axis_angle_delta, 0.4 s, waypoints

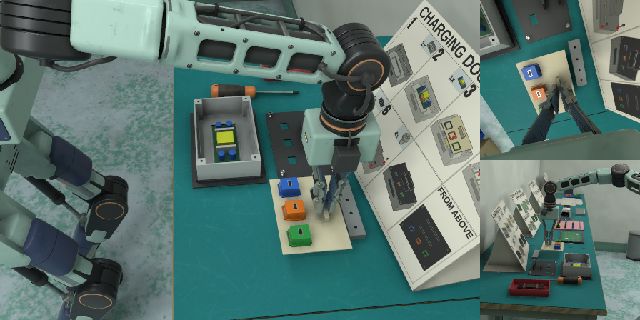R 616 -253 76, 0 -1 -100, 100 1 0, 7. Base. Camera 435 -707 687, 6 67 -74, 100 -8 0

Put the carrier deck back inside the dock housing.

position: -4.2 7.3 2.7; rotation: 0.18 0.96 0.23 0.2; gripper: 0.0
base: 0.0 0.0 0.0
